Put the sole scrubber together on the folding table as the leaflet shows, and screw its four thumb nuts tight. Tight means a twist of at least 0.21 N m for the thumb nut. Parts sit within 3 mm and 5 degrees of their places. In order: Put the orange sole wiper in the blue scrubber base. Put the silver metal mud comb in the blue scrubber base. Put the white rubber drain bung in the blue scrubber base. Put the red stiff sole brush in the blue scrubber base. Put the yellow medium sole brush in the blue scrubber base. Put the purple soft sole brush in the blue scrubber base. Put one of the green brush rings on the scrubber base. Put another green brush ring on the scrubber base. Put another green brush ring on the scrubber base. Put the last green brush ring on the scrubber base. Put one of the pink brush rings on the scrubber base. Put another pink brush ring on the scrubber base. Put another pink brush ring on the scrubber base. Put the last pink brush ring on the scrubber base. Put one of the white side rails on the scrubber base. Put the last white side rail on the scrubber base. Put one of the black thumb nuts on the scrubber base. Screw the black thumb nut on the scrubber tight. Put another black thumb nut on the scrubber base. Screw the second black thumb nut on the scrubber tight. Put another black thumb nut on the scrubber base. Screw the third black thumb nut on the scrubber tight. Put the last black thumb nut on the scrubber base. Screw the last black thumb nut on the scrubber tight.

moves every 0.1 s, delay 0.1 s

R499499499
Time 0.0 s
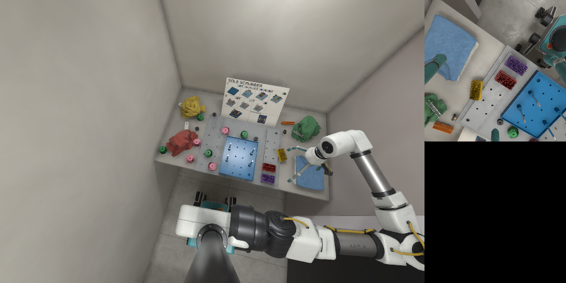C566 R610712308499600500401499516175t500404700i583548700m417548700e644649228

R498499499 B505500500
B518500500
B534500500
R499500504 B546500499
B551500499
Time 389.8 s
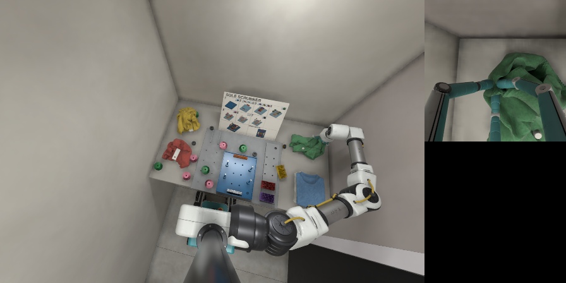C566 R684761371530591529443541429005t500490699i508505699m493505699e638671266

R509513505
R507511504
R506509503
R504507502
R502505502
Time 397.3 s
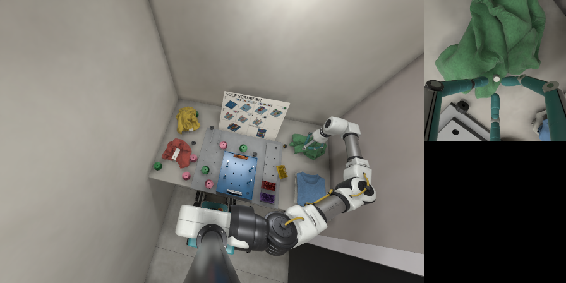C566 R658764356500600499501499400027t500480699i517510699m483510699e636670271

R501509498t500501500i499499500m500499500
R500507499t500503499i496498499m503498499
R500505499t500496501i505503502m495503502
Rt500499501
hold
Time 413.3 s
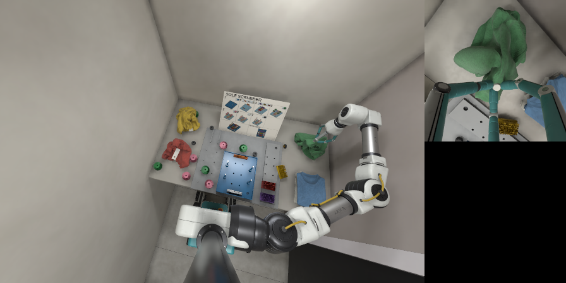C566 R660734356500600499501499400008t500491698i508510699m492501698e639660268

R498485499
R498488499
hold
R498495499
hold
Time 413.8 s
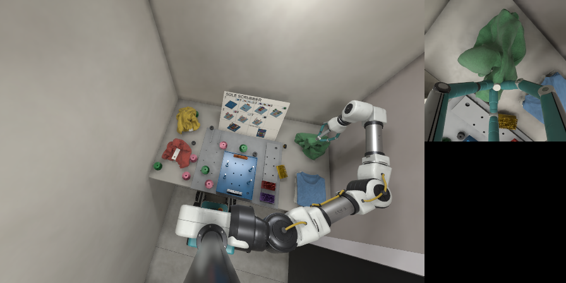C566 R660729356500600499501499400008t500491698i508510699m492501698e639658268

hold
hold
hold
hold
hold
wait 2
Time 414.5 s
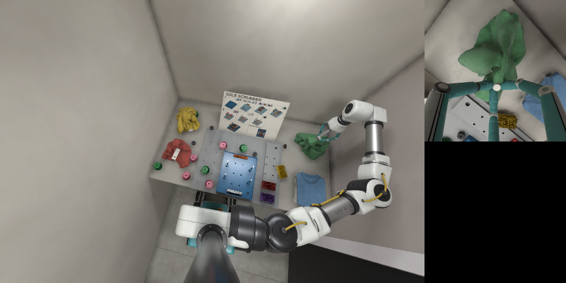C566 R660729356500600499501499400008t500491698i508511699m492501698e639658268

hold
hold
R498495499502500499500
R498491500504500498500
R499486501507500498500t500515495i482482491m520493492
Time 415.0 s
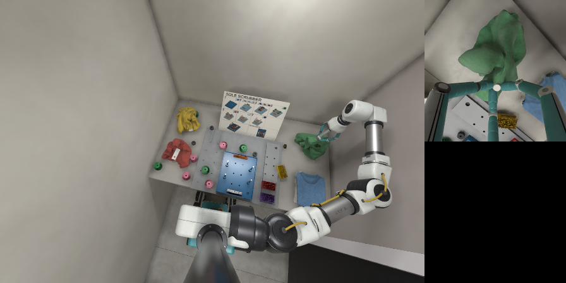C566 R660728356501600500501500400008t500491698i506512699m491500698e639658267

R500482502509500497500
R500479503511500496500t500514495i484482491m520494492
R500476503512500496500m519495492
R499474504513500496500t500513496i485483492m518495493
R499474504514500496500i486483492m517496493
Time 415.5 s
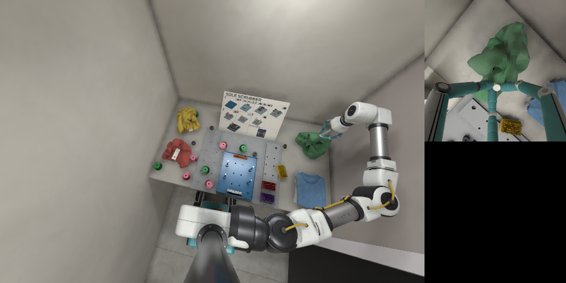C566 R661722358505599511501511401007t500491698i506512699m492499698e641656261

R499475504514500495500t500512496
R499475504513500495500i487484493m517497494
R499475505513500495500t500511496m516497494
R499475505513500496500i488485493
R499476504514500496500i488485494m515497495
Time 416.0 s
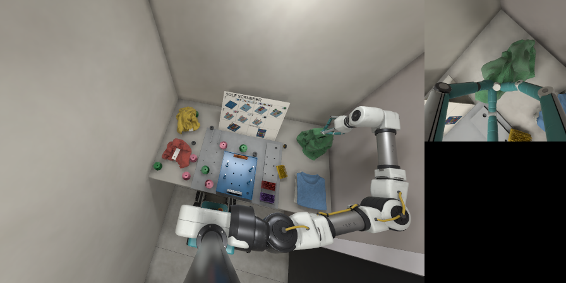C566 R662711362512594531503531405007t500491698i506512699m492499698e643654250

R500476504514500496500i489485494
R500477503513500496500t500512496i487484493m517496494
R500479504511499496500t500510497i489485494m514498495
R499482503509499496500t500512496i487484493m516497494
R499484502508500497500t500513495i485483492m517496493
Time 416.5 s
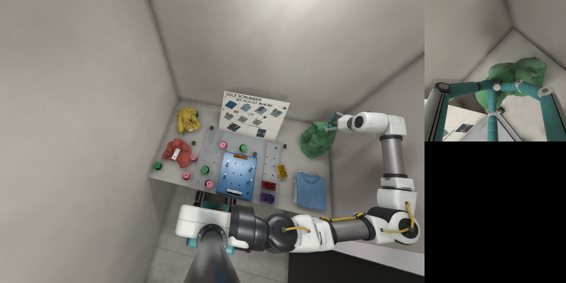C566 R663702365517587547505547412008t500491699i506512699m492499698e644653242

R499487501506500498500t500514494i484482491m519495492
R499490501505500499500t500514495m518495493
R498493501503500499500m518495493
Rt500515495i482481491m520494492
Ri483481490
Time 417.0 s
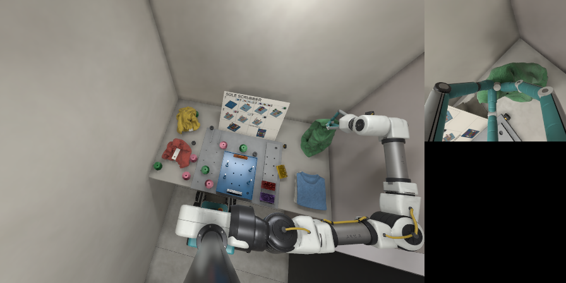C566 R663698367519582553506553415007t500491698i505512699m492498698e644652239

Ri483481491
Ri484482491m519495492
Rt500514495i485482492m518496493
hold
Rt500512496i487482493m517497494
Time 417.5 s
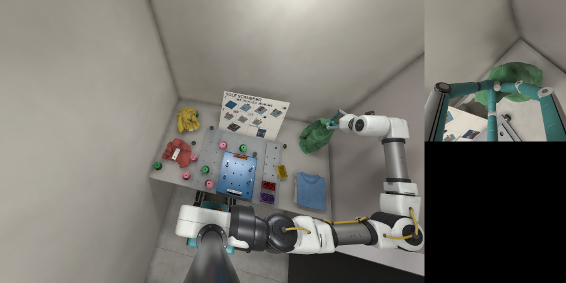C566 R663698367520582553506553416007t500491698i505513699m492498698e644652239

hold
Ri487483493
Rm516497494
Rt500511496i488483493
hold
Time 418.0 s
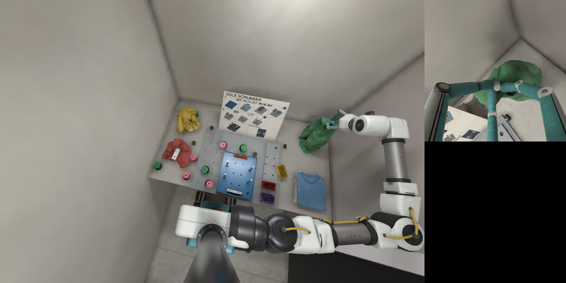C566 R663698367520582553506553416007t500491699i505513699m492498698e644652239

Ri489484494m515498495
hold
hold
hold
hold
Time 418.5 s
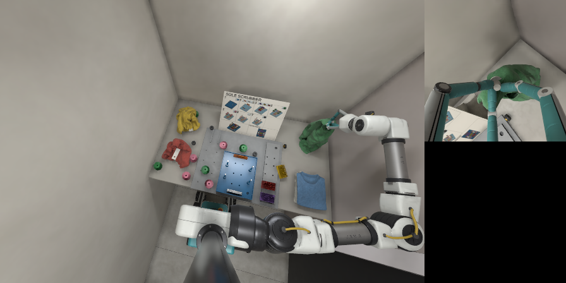C566 R663698367520582553506553416007t500491699i505513699m492498698e644652239

hold
hold
hold
hold
hold
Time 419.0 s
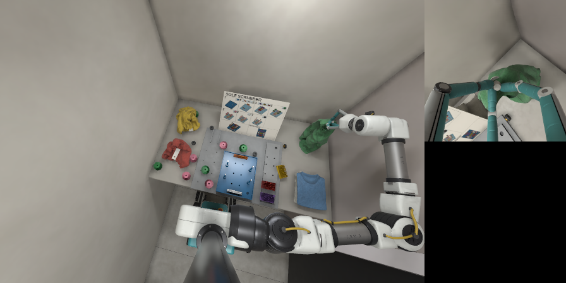C566 R663698367520582553506553416007t500491699i505513699m492498698e644652239

hold
Rt500510497i489484494m514498496
hold
hold
Ri490485495m513499496
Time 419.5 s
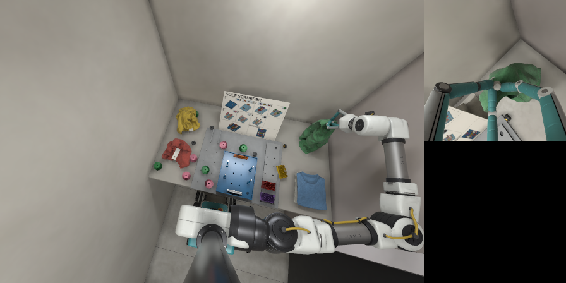C566 R663698367520582553506553416007t500491699i505512699m493498698e644652239

Rt500509497i491486495m511500496
Rt500508498i493486496m510501497
Rt500507498i493487496m509501497
Ri494487496
Rt500507498i494488496m508502498
